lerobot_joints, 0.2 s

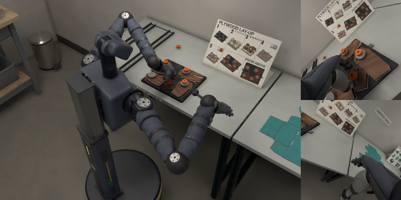R joints 83 107 -68 131 -95 67 -153, 381 -419 155, 0 0 -100, 100 0 0, 96, tips 15 -12 123, 21 106 124, 4 106 125, -13 107 122, -28 104 102. L joints 113 19 -114 125 63 -77 114, 443 20 67, -1 0 -100, -100 -4 1, 24, tips 15 -26 124, 23 -66 125, 6 -65 126, -10 -43 56, -22 -42 51. Torso joints 625. Base. Camera -476 -1035 1351, 41 56 -72, 78 -62 -4
{"right_j1.pos": 83.3, "right_j2.pos": 106.9, "right_j3.pos": -68.3, "right_j4.pos": 130.7, "right_j5.pos": -94.6, "right_j6.pos": 66.8, "right_j7.pos": -152.9, "right_grip.pos": 100, "right_thumb_x.pos": 14.9, "right_thumb_y.pos": -12.1, "right_thumb_z.pos": 123.1, "right_index_x.pos": 21.1, "right_index_y.pos": 105.7, "right_index_z.pos": 124.2, "right_middle_x.pos": 4.0, "right_middle_y.pos": 106.3, "right_middle_z.pos": 125.3, "right_ring_x.pos": -12.5, "right_ring_y.pos": 106.7, "right_ring_z.pos": 121.6, "right_little_x.pos": -28.2, "right_little_y.pos": 104.4, "right_little_z.pos": 102.2, "left_j1.pos": 112.9, "left_j2.pos": 18.6, "left_j3.pos": -113.8, "left_j4.pos": 124.9, "left_j5.pos": 62.9, "left_j6.pos": -76.8, "left_j7.pos": 114.0, "left_grip.pos": 25, "left_thumb_x.pos": 14.7, "left_thumb_y.pos": -26.3, "left_thumb_z.pos": 124.5, "left_index_x.pos": 23.3, "left_index_y.pos": -65.7, "left_index_z.pos": 125.4, "left_middle_x.pos": 6.0, "left_middle_y.pos": -65.0, "left_middle_z.pos": 125.7, "left_ring_x.pos": -10.3, "left_ring_y.pos": -42.6, "left_ring_z.pos": 55.6, "left_little_x.pos": -22.2, "left_little_y.pos": -42.3, "left_little_z.pos": 50.7, "t1.pos": 624.6, "forward.pos": 0.0, "left.pos": 0.0, "turn_left.pos": 0.0}

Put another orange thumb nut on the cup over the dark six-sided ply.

{"right_j1.pos": 83.3, "right_j2.pos": 106.9, "right_j3.pos": -68.3, "right_j4.pos": 130.7, "right_j5.pos": -94.6, "right_j6.pos": 66.8, "right_j7.pos": -152.9, "right_grip.pos": 100, "right_thumb_x.pos": 14.9, "right_thumb_y.pos": -12.0, "right_thumb_z.pos": 123.1, "right_index_x.pos": 21.1, "right_index_y.pos": 105.6, "right_index_z.pos": 124.2, "right_middle_x.pos": 3.9, "right_middle_y.pos": 106.3, "right_middle_z.pos": 125.3, "right_ring_x.pos": -12.6, "right_ring_y.pos": 106.7, "right_ring_z.pos": 121.6, "right_little_x.pos": -28.2, "right_little_y.pos": 104.3, "right_little_z.pos": 102.2, "left_j1.pos": 113.6, "left_j2.pos": 27.4, "left_j3.pos": -116.7, "left_j4.pos": 126.9, "left_j5.pos": 57.6, "left_j6.pos": -57.8, "left_j7.pos": 87.8, "left_grip.pos": 10, "left_thumb_x.pos": 14.6, "left_thumb_y.pos": -43.1, "left_thumb_z.pos": 120.3, "left_index_x.pos": 23.0, "left_index_y.pos": -58.0, "left_index_z.pos": 123.4, "left_middle_x.pos": 5.9, "left_middle_y.pos": -56.2, "left_middle_z.pos": 122.5, "left_ring_x.pos": -10.6, "left_ring_y.pos": -42.1, "left_ring_z.pos": 55.8, "left_little_x.pos": -21.8, "left_little_y.pos": -42.4, "left_little_z.pos": 50.5, "t1.pos": 624.5, "forward.pos": 0.0, "left.pos": 0.0, "turn_left.pos": 0.0}
